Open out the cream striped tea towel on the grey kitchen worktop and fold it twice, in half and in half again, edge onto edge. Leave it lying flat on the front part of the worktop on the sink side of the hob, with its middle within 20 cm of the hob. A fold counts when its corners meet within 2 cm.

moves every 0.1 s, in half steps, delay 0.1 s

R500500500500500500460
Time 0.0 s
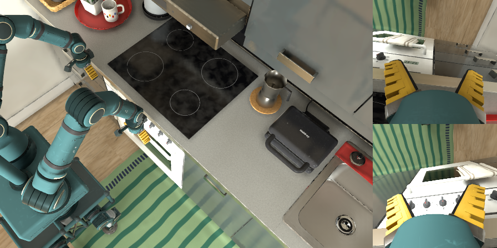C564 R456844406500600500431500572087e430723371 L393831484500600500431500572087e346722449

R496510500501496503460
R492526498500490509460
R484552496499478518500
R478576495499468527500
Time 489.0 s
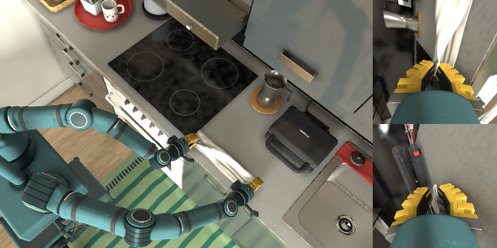C564 R580825339573537557471593478014e470774290 L518825389571537559471593476000e413772391

hold
hold
hold
hold
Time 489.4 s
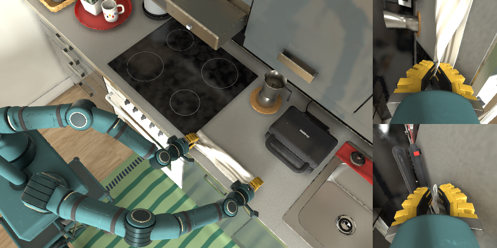C564 R580825339573537557471593478014e470774290 L518825389571537559471593476000e413772391

hold
hold
hold
hold
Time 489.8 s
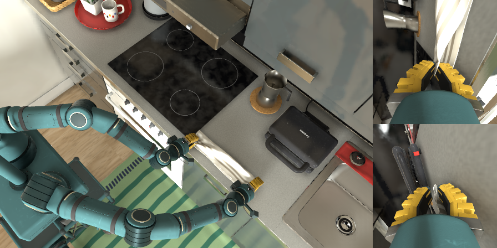C564 R580825339573537557471593478014e470774290 L518825389571537559471593476000e413772391

hold
hold
hold
hold
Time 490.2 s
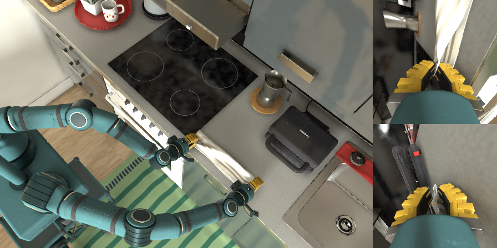C564 R580825339573537557471593478014e470774290 L518825389571537559471593476000e413772391

hold
hold
hold
hold
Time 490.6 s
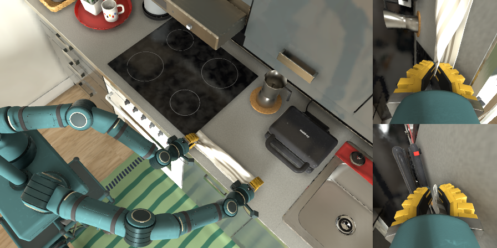C564 R580825339573537557471593478014e470774290 L518825389571537559471593476000e413772391

hold
hold
hold
hold
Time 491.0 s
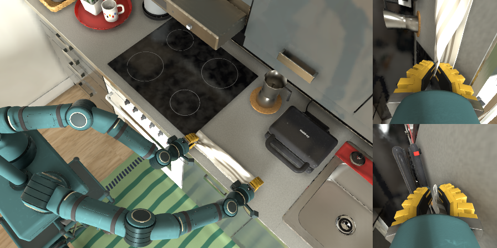C564 R580825339573537557471593478014e470774290 L518825389571537559471593476000e413772391

hold
hold
hold
hold
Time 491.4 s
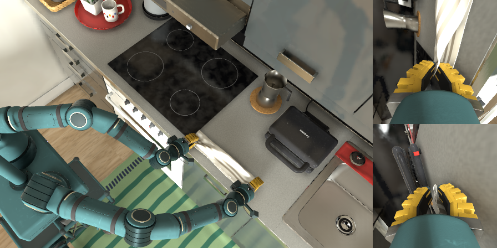C564 R580825339573537557471593478014e470774290 L518825389571537559471593476000e413772391

hold
hold
hold
hold
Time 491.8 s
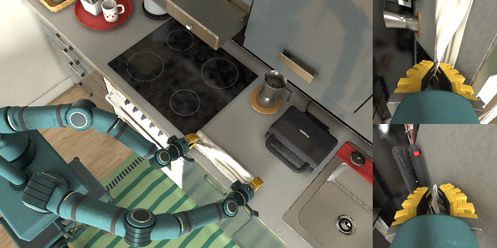C564 R580825339573537557471593478014e470774290 L518825389571537559471593476000e413772391

hold
hold
hold
hold
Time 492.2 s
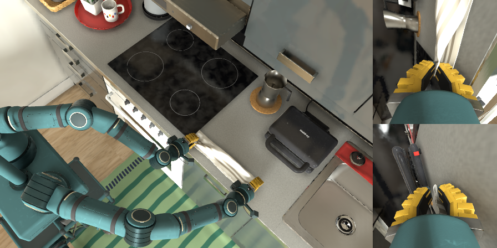C564 R580825339573537557471593478014e470774290 L518825389571537559471593476000e413772391

hold
hold
hold
hold
hold
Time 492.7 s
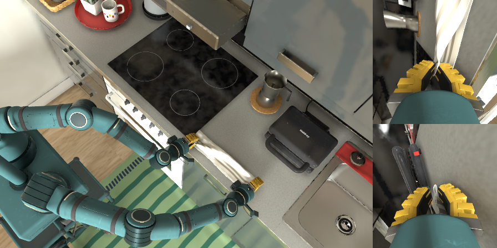C564 R580825339573537557471593478014e470774290 L518825389571537559471593476000e413772391

hold
hold
hold
hold
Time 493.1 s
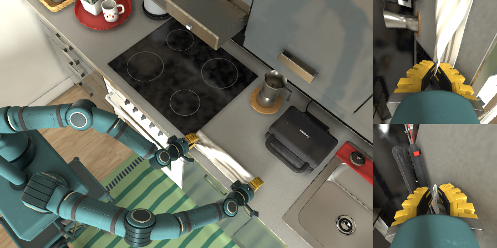C564 R580825339573537557471593478014e470774290 L518825389571537559471593476000e413772391

hold
L498502499
L497502496
L494500494500498500500
L490500493
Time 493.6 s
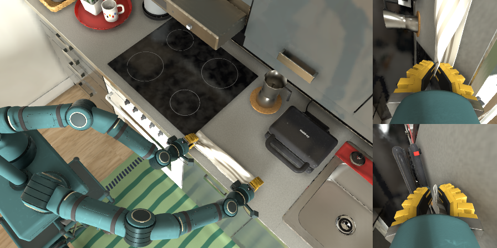C564 R580825339573537557471593478014e470774290 L518825388571537559471593476000e413772391

L489500492
L490500493500498500500
L493500492
hold
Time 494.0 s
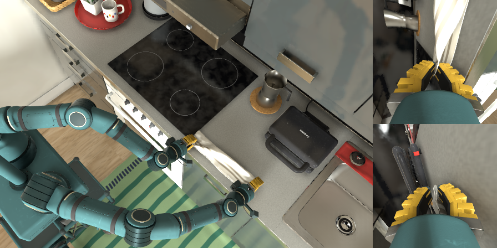C564 R580825339573537557471593478014e470774290 L516825387570537560472593476000e413771391

L496500498
hold
hold
L502500501
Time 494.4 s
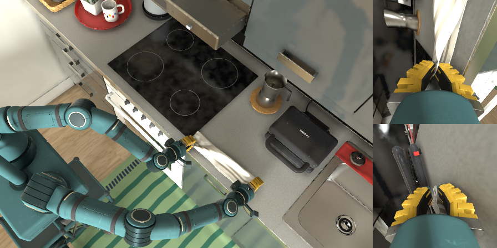C564 R580825339573537557471593478014e470774290 L515825386570537561472593475000e413770390

hold
hold
hold
hold
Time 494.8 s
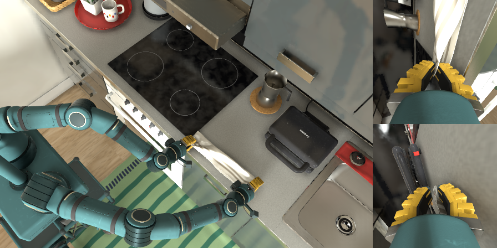C564 R580825339573537557471593478014e470774290 L516825386570537561472593475000e413770390

hold
hold
hold
hold
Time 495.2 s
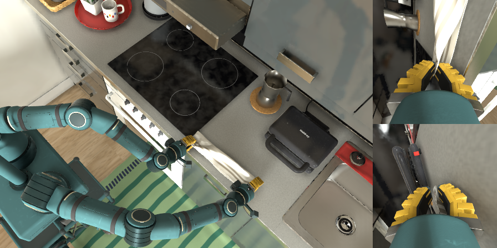C564 R580825339573537557471593478014e470774290 L516825386570537561472593475000e413770390

hold
hold
hold
hold
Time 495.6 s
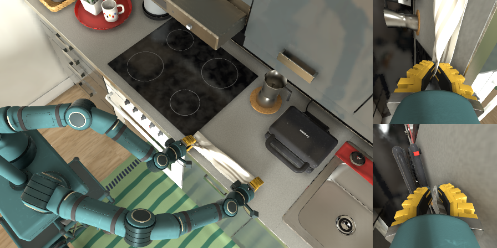C564 R580825339573537557471593478014e470774290 L516825386570537561472593475000e413770390

hold
hold
hold
hold
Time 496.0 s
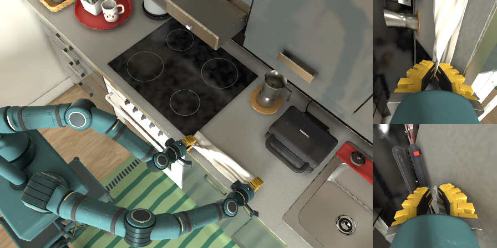C564 R580825339573537557471593478014e470774290 L516825386570537561472593475000e413770390

hold
hold
hold
hold
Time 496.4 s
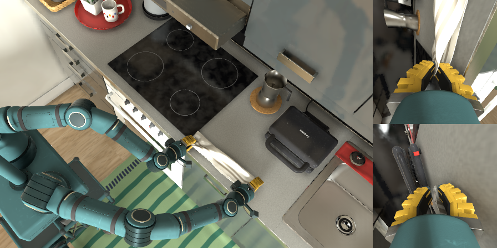C564 R580825339573537557471593478014e470774290 L516825386570537561472593475000e413770390

hold
hold
hold
hold
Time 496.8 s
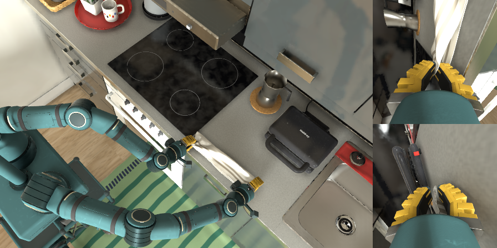C564 R580825339573537557471593478014e470774290 L516825386570537561472593475000e413770390

hold
hold
hold
hold
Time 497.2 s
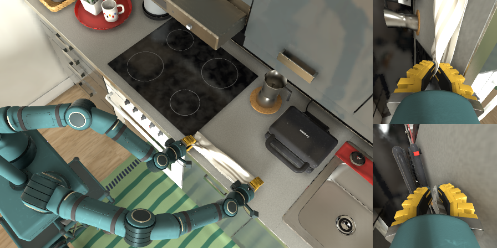C564 R580825339573537557471593478014e470774290 L516825386570537561472593475000e413770390

hold
hold
hold
hold
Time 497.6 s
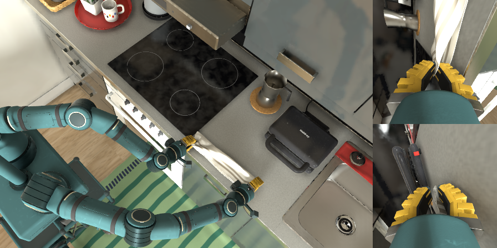C564 R580825339573537557471593478014e470774290 L516825386570537561472593475000e413770390

hold
hold
hold
hold
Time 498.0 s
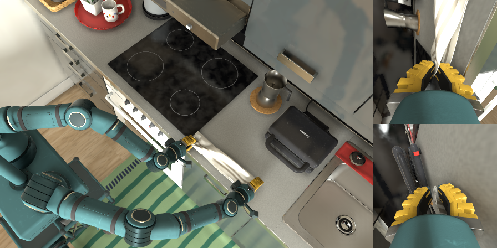C564 R580825339573537557471593478014e470774290 L516825386570537561472593475000e413770390

hold
hold
hold
hold
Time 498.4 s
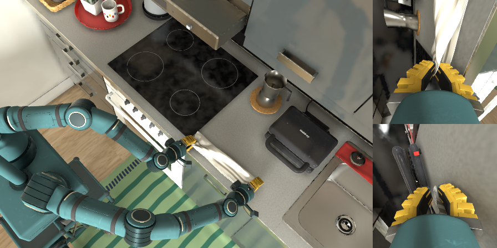C564 R580825339573537557471593478014e470774290 L516825386570537561472593475000e413770390

hold
hold
hold
hold
hold
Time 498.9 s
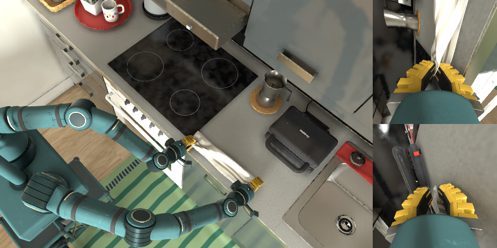C564 R580825339573537557471593478014e470774290 L516825386570537561472593475000e413770390

hold
hold
hold
hold
hold
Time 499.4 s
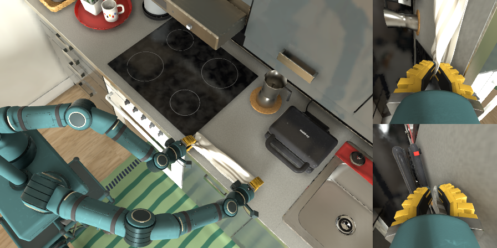C564 R580825339573537557471593478014e470774290 L516825386570537561472593475000e413770390

hold
hold
hold
hold
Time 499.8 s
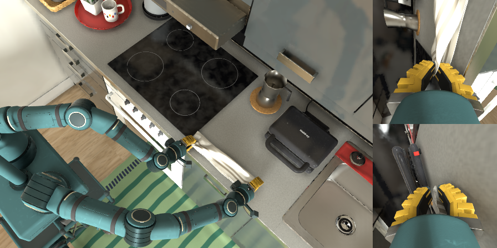C564 R580825339573537557471593478014e470774290 L516825386570537561472593475000e413770390

hold
hold
hold
hold
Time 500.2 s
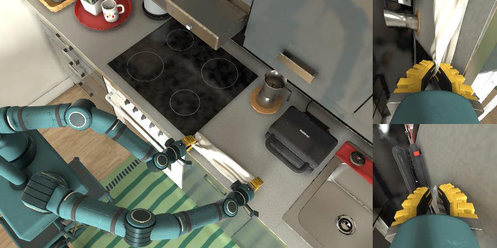C564 R580825339573537557471593478014e470774290 L516825386570537561472593475000e413770390

hold
hold
R500500500500500500486 L502500501
L504500502
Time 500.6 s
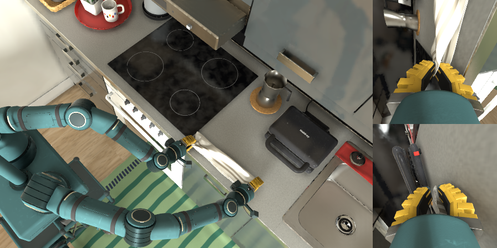C564 R580825339573537557471593478014e470774290 L516825386570537561472593475000e413770390

L503500504
L503502504
hold
hold
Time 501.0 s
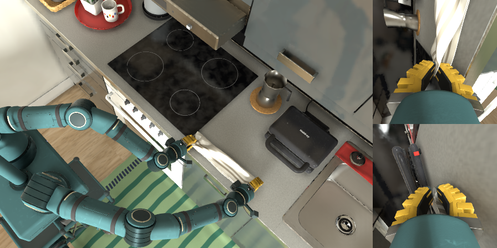C564 R580825339573537557471593478001e470774290 L516825387570537561472593475000e413771390

hold
hold
hold
hold
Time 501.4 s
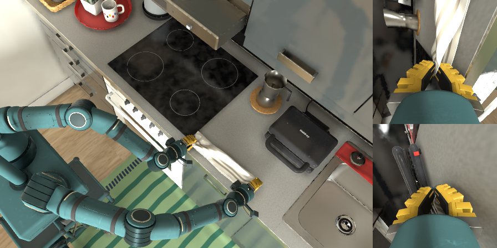C564 R580825339573537557471593477000e470774290 L516825387570537561472593475000e413771390

hold
hold
L500500500500500500516
hold
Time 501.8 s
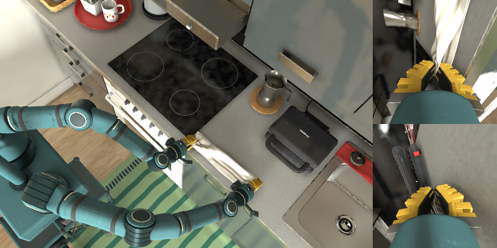C564 R580825339573537557471593478000e470774290 L516825387570537561472593475000e413771390

hold
hold
hold
hold
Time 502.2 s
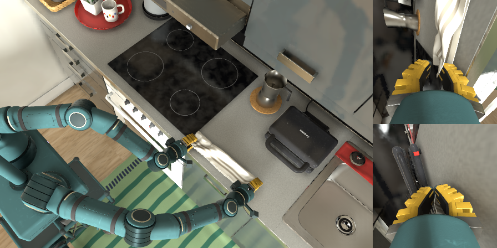C564 R580825339573537557471593477000e470774290 L516825387570537561472593475018e413771390

hold
hold
hold
L497498505
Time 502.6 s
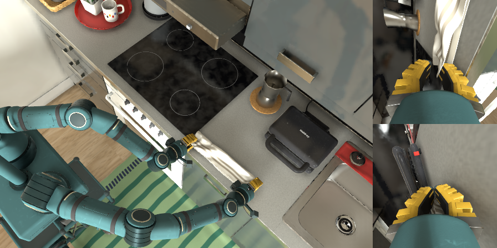C564 R580825339573537557471593478000e470774290 L516825387570537561472593475018e413771390

L492494511
L482490520
L474486527
L467486532
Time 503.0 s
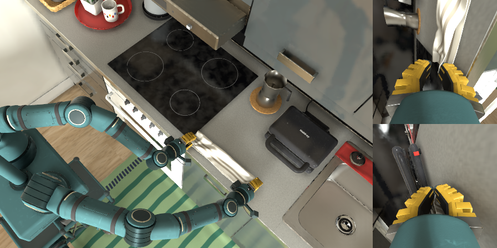C564 R580825339573537557471593478000e470774290 L514824389570537561472593476018e412768393

L460482537
L448474538
L436464538
L429456535499500502500
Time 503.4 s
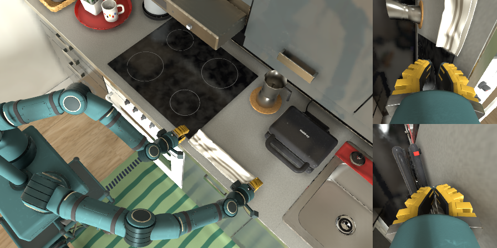C564 R581825339573537557471593478000e470774290 L506820396570537560472593476018e409758402

L421452533498502504500
L414456529494506506500e442422562
L409464521489512508500
L406470515484520512500
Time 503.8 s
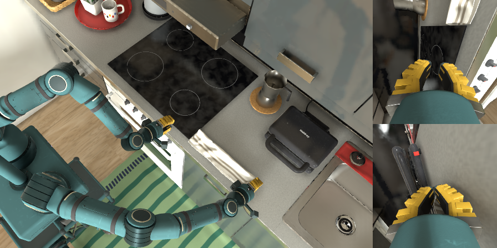C564 R580825339573537557471593478000e470774290 L490811402571539558470592475018e399742413

L404476510482524513500
L403478507481526515500
L403480507480526516500
L409482505480524516500
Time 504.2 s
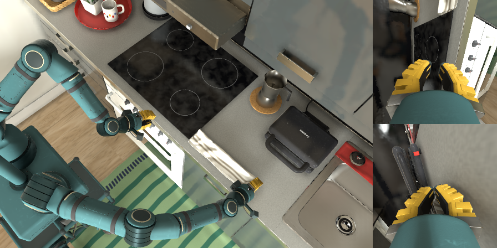C564 R580825339573537557471593478000e470774290 L470806404575551541458586470018e382727426

L413482505481524515500
L432486504485520510500
L455490503491514509500
L482496499
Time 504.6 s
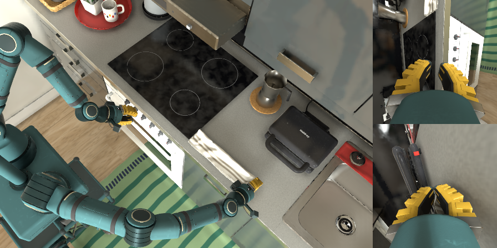C564 R580825339573537557471593478000e470774290 L452802406575562522445577468018e364717433

L496498500
L500500500
hold
hold
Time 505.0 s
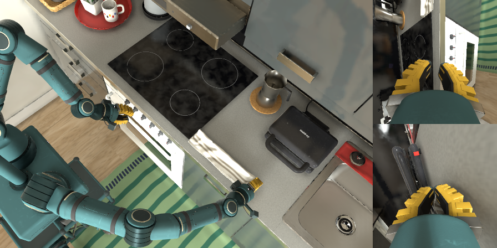C564 R580825339573537557471593477000e470774290 L450802406574564519443576468018e360716433

R500500500
hold
hold
hold
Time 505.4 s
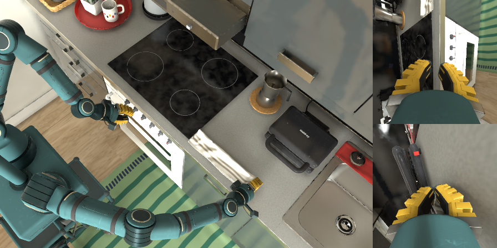C564 R580825339573537557471593478000e470774290 L450802406574564519443576468018e361716433

hold
R500492500494498494500
R500482500487494486500
R501466498477490476500
